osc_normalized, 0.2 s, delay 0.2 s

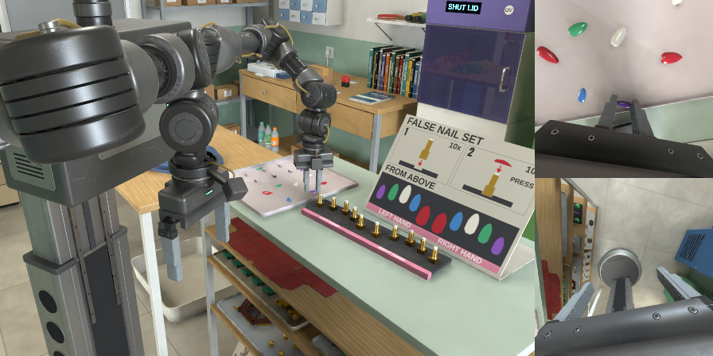R 362 -135 1097, 0 0 -100, 0 -100 0, 110. L 232 583 883, 0 0 -100, 78 62 0, 24. Base. Camera 754 -617 1489, -45 80 -40, 87 49 -1

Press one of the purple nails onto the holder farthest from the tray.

[0.000, 0.000, 0.000, 0.000, 0.000, 0.000, -1.00, 0.242, -0.129, 0.089, -0.006, 0.006, -0.392, 0.67, 0.000, 0.000, 0.000]
